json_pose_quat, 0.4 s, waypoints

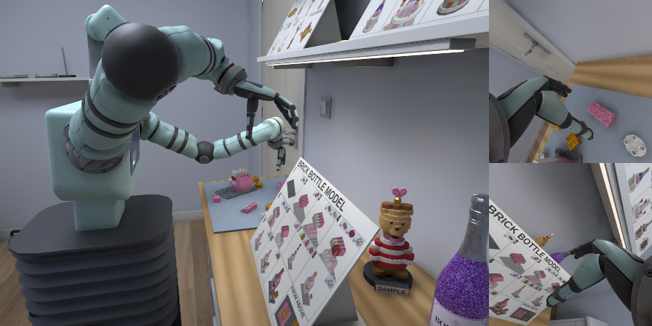R 413 -265 383, 16 -27 -95, 93 -27 24, 81, tips 13 -10 103, 18 89 104, 3 89 105. L 625 300 117, 0 0 -100, -51 -86 0, 78, tips 13 6 105, 18 -85 105, 3 -85 105. Base. Camera 228 -883 504, 19 94 -29, 98 -20 -2
{"right": {"position": [0.413, -0.265, 0.383], "rotation": [0.159, 0.797, 0.583, -0.016], "gripper": 0.081, "thumb": [0.013, -0.010, 0.103], "index": [0.018, 0.089, 0.104], "middle": [0.003, 0.089, 0.105]}, "left": {"position": [0.625, 0.300, 0.117], "rotation": [0.002, 0.965, -0.264, -0.002], "gripper": 0.078, "thumb": [0.013, 0.006, 0.105], "index": [0.018, -0.085, 0.105], "middle": [0.003, -0.085, 0.105]}, "base": [0.000, 0.000, 0.000]}

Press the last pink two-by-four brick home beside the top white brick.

{"left": {"position": [0.637, 0.297, 0.096], "rotation": [0.000, 0.991, -0.133, 0.002], "index": [0.017, -0.085, 0.105]}}
